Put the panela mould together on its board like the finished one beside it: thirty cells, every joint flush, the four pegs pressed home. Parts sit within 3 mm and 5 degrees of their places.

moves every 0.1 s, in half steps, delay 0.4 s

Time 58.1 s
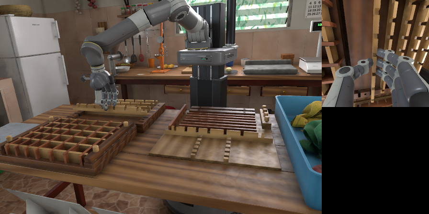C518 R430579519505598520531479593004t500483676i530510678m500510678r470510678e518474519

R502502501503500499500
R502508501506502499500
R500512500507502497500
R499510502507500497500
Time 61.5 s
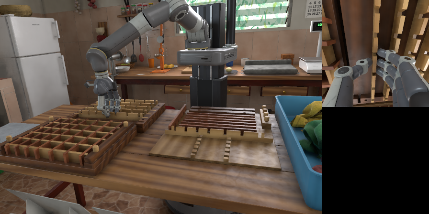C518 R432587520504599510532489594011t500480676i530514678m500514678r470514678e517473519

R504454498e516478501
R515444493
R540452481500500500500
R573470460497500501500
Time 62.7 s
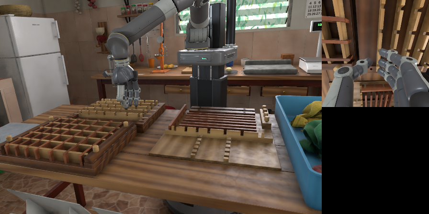C518 R461574504502600507532493594015t500480676i530518678m500518678r470518678e543460517

R606500444498500499500
R604502443497500501500
R604502443497500501500
R606502444
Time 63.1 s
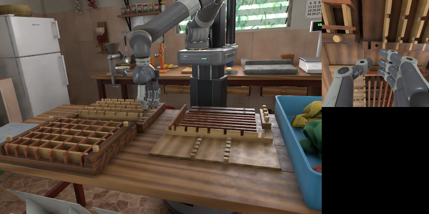C518 R485573492501600505532495594015t500480676i530518678m500518678r470518678e563458518

R606504444496500499500
R603504445
R603504445
R604504443497500501500e558524518
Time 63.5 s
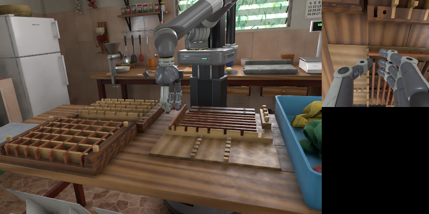C518 R508573480501600504532496595015t500480676i530518678m500518678r470518678e581458521

R598514449e553530515
R587526455497500501500e540534508
R559538467e525532503
R529546483e511530495
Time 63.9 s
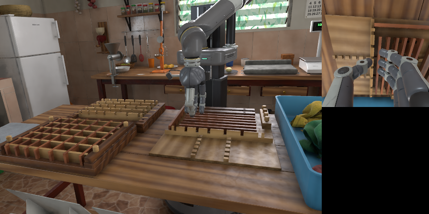C518 R531574467500600502533498595015t500480676i530518678m500518678r470518678e594461526

R508536496e502520494
R499516502e499508497
hold
hold
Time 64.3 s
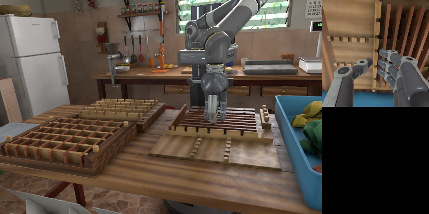C518 R548581459499600501533499595015t500480676i530518678m500518678r470518678e604468528

hold
R498520499
R499536497
R499534497
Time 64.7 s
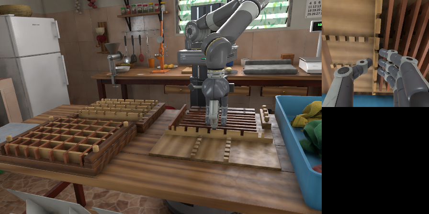C518 R548584459500600500533500595015t500480676i530518678m500518678r470518678e604471527

R501520496
R499510497
hold
R501506503m500502500
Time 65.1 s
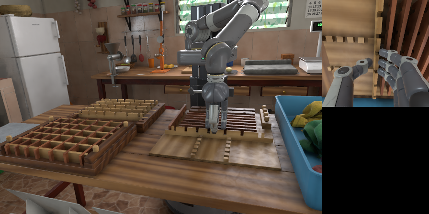C518 R548589458500600501533499595015t500480676i530518678m500518678r470518678e604474526

Ri500502500r500502500
Rt500504500i500497500m500497500r500497500
Rt500505500i500496501m500497501r500496501
Rt500505500m500497501
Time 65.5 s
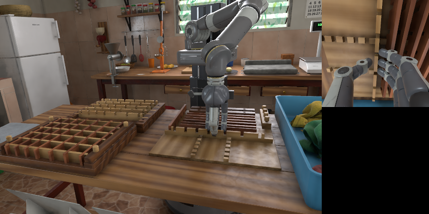C518 R548590457500600501533499595014t500480676i530517678m500517678r470517678e603476525

Rt500501500i500499500m500496500r500501500
Rt500508496i500496498m500497498r500496498
Rt500517492i500492496m500493496r500492496
Rt500524488i500488495m500489495r500488495
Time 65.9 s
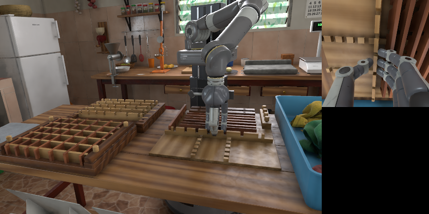C518 R548591457500600501533499595009t500483676i530514678m500514678r470514678e603476525

Rt500522489
R500498500
R500482500
R499460502
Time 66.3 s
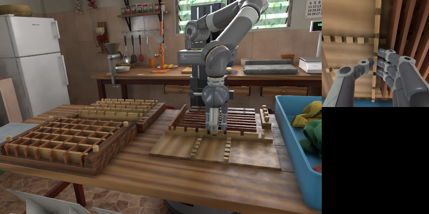C518 R548591458500600501533499595006t500485675i530513678m500513677r470513677e603476525

R499440502
R496430502
R478424507
R454424517501500498500
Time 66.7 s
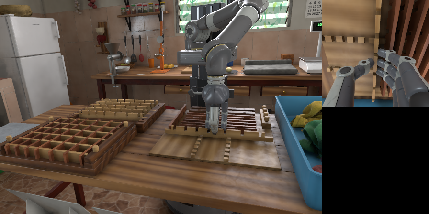C518 R548588458500600501533499595005t500486675i530513678m500513677r470513677e603475525

R420450532504500498500e461466493
R393480543506500499500
R383498546508500498500
R382496548507500497500
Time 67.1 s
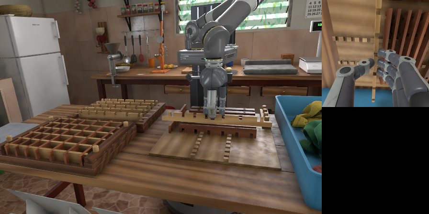C518 R545573459500600500533500595005t500486675i530513678m500513677r470513678e603465529

R381494549506500499500
R382496548506500499500
R383498546506500499500t500519491i500487495m500488495r500488495
R381498547507500500500
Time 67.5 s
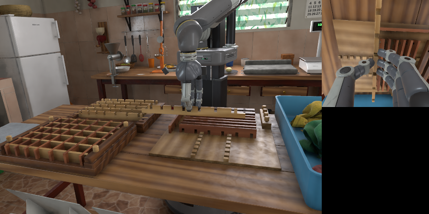C518 R522568468501600504532496595005t500486675i530513678m500513677r470513678e591459525

R381498549
R381500549506500499500
R382500548506500499500e413522486
R382502548504500501500
